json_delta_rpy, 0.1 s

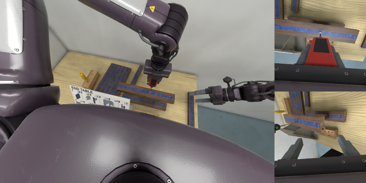R 383 -256 304, 0 71 -71, 0 -71 -71, 86. L 385 -4 380, 1 1 -100, 4 -100 -1, 42. Base. Camera 111 13 791, 42 11 -90, 25 -97 0

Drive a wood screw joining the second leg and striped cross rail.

{"left": {"position": {"x": -0.4, "y": -0.2, "z": -0.4}, "grip": 0.29}}
